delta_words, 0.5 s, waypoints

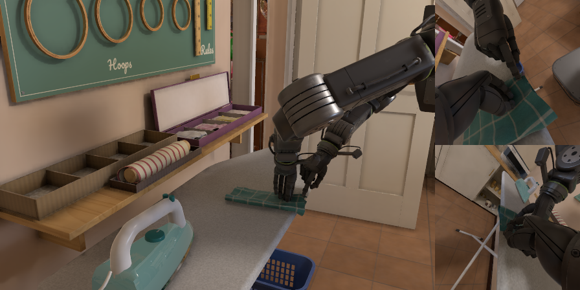R 279 471 1037, -17 98 -1, -74 -14 -66, 0, tips 28 66 79, 24 92 102, 4 34 54, -8 31 49, -19 31 46. L 200 473 984, -9 98 -19, -26 -21 -94, 4, tips 13 -33 103, 18 -48 104, 3 -50 105, -11 -50 102, -23 -52 92. Base. Camera 1366, 0 30 95, 100 0 0

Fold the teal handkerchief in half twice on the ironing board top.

R right 8 up 7 near 2t500501500i500499500m500499500r500500500l500500500 L left 1 down 2 tipaway 0 open 12t500507501i500491502m500497501r500497500l500497500
